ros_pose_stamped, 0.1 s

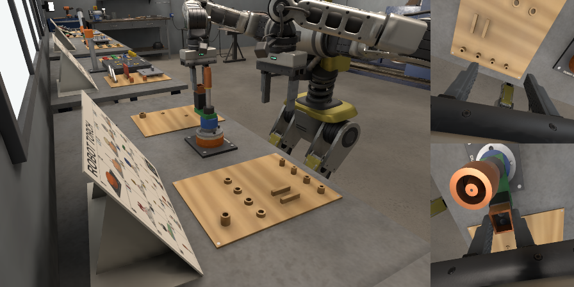R 421 -66 975, 0 1 -100, 100 0 0, 28. L 371 287 1009, 0 0 -100, 17 -99 0, 70. Base. Camera 814 836 1236, -40 -81 -44, -89 45 -2
right_pose: {position: {x: 0.4211, y: -0.0657, z: 0.9752}, orientation: {x: -0.706, y: -0.708, z: -0.003, w: 0.001}}
right_gripper: {position: 0.0280}
left_pose: {position: {x: 0.3706, y: 0.2875, z: 1.0094}, orientation: {x: 0.996, y: 0.086, z: 0.000, w: 0.001}}
left_gripper: {position: 0.0695}
base: {forward: 0.0000, left: 0.0000, turn_left: 0.000}

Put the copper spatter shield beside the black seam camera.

right_pose: {position: {x: 0.4210, y: -0.0651, z: 0.9782}, orientation: {x: -0.705, y: -0.709, z: -0.002, w: 0.000}}
right_gripper: {position: 0.0180}
left_pose: {position: {x: 0.3711, y: 0.2871, z: 1.0099}, orientation: {x: 0.996, y: 0.086, z: 0.001, w: 0.001}}
base: {forward: -0.0001, left: 0.0000, turn_left: 0.000}
